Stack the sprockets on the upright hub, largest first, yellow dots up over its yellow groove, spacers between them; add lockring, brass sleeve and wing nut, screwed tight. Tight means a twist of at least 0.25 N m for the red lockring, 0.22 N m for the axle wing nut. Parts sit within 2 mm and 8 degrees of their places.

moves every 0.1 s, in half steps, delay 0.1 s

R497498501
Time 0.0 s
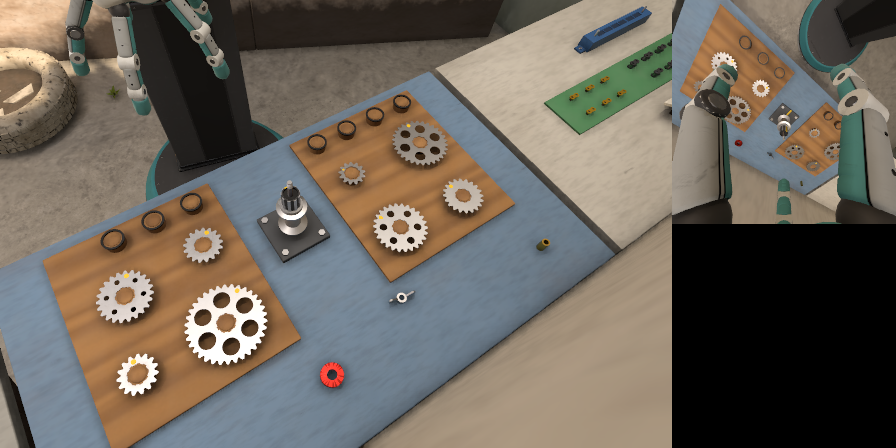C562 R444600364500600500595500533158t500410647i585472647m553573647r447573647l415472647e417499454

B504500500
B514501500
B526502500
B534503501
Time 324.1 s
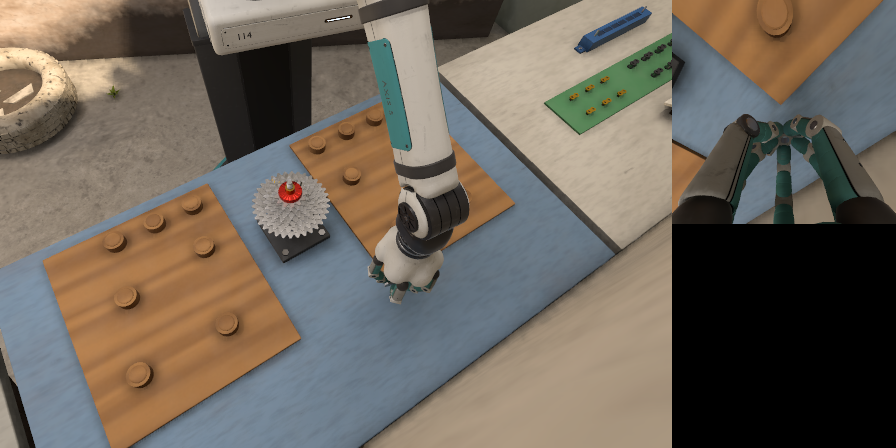C562 R531678319500600499536499407016t500486645i513494645m510513646r490514646l487494645e497545386

R430432550502500501500
R430432548
R428432547
R428432549l505505497
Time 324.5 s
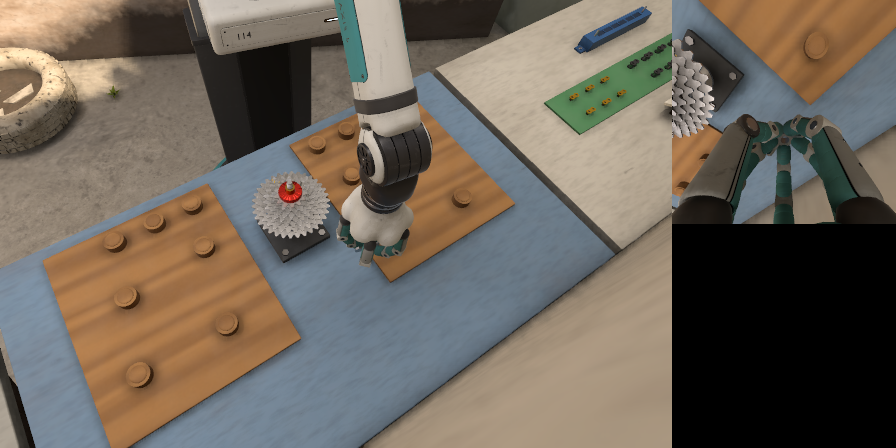C562 R517663329500600499536499407016t500486645i513494645m510513646r490514646l487494645e487531398

R427436551i495505497
R427440553
R421454555
R419468556r506493496
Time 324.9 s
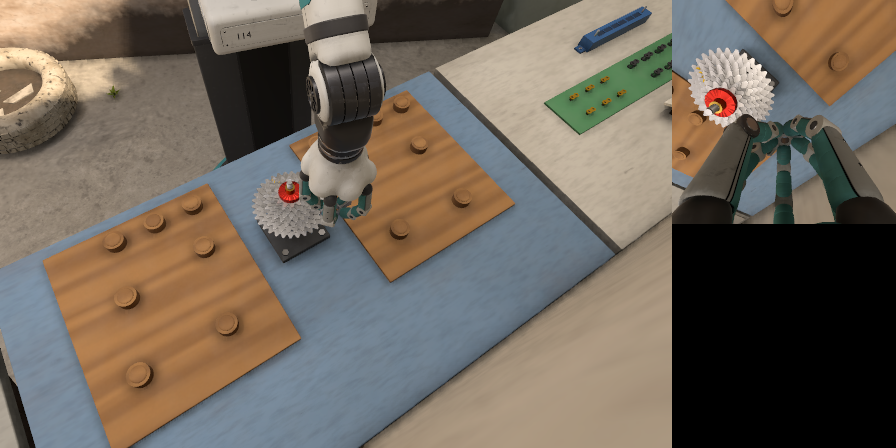C562 R502650339500600499536499407016t500486645i513494645m510513646r490514646l487494645e477520412

R425488552
R436504543
R459516526
R481520512
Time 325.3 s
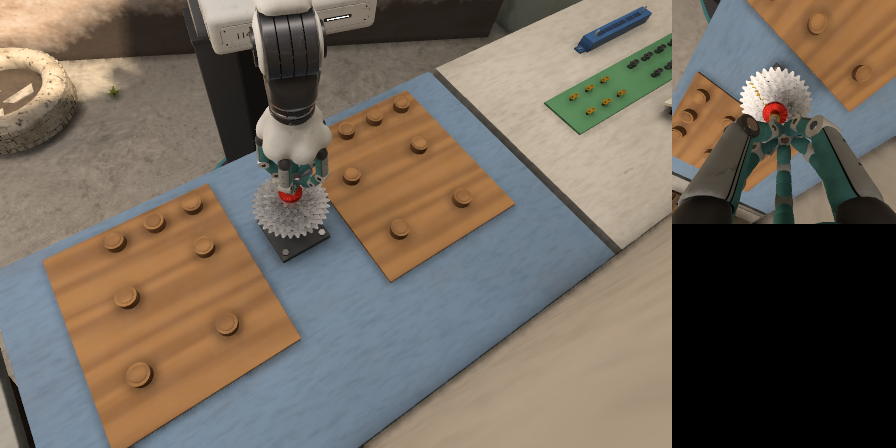C562 R486647350500600500536500407016t500486645i513494645m510513646r490514646l487494645e470515423

R494514504l504505497
Ri496505497m494493495
hold
hold
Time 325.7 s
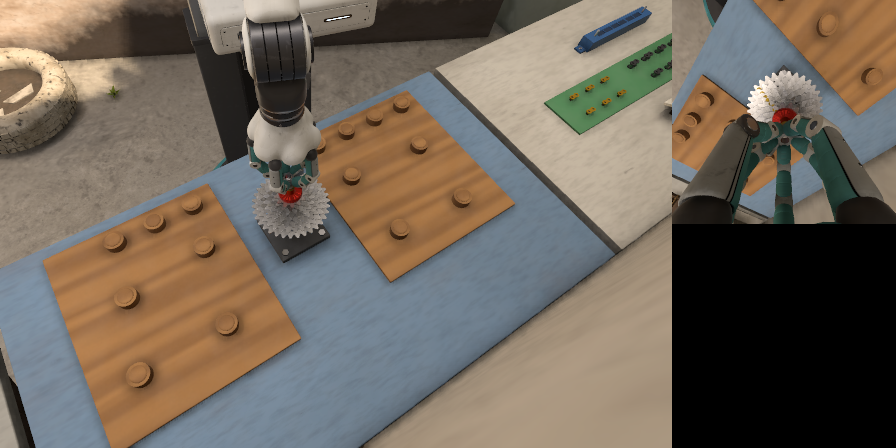C562 R484650352500600500536500407016t500486645i513494645m510513646r490514646l486494645e470515423

hold
R499504502
R499510502
R499512502
R499512502
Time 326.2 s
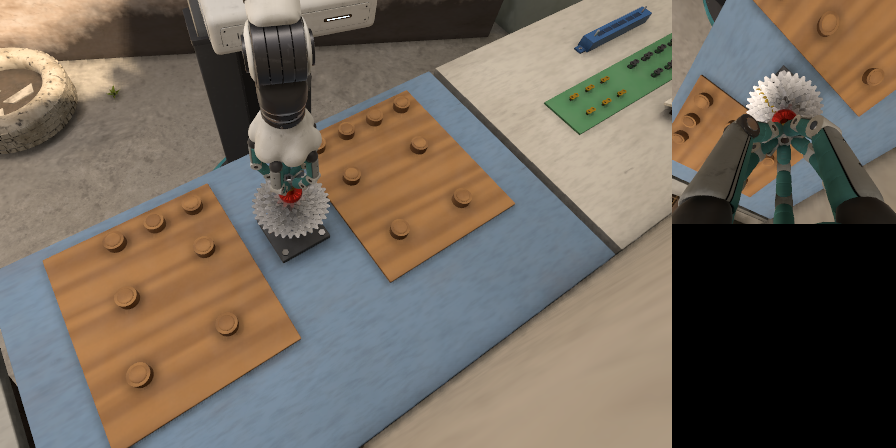C562 R484651352500600500536500407016t500486645i513494645m510513646r490514646l487494645e470516422

R497510501r506492495
R497508501l504505498
R497504501
R497504501
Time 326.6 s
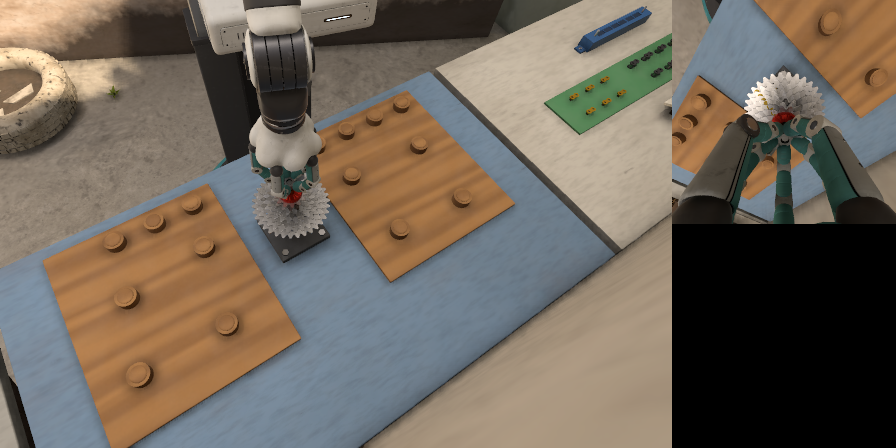C562 R484653352500600500536500407016t500486645i513494645m510513646r490514646l486494645e470516420

hold
R497500501500508500500
R499500502500544500500
R499500502500584500500
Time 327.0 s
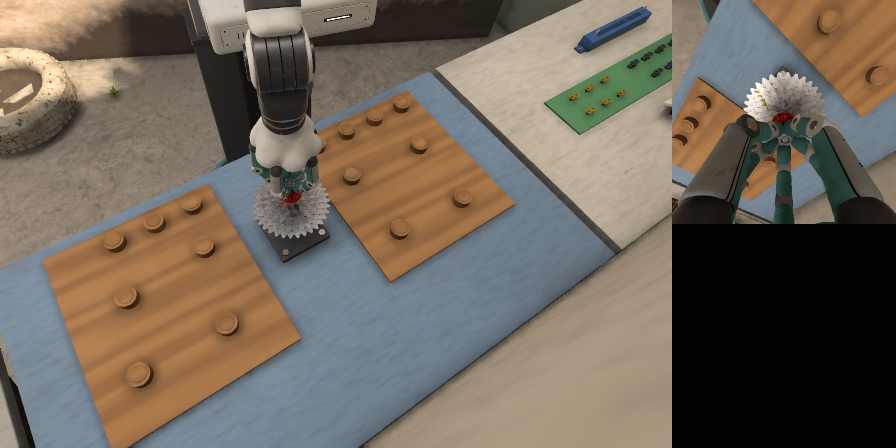C562 R484654352500600500531500405016t500486645i513493645m510513646r490513646l487494645e471516419

R499500502501604498500
R499500502501608498500
R499500502500608500500
R499500502500608500500i496507498
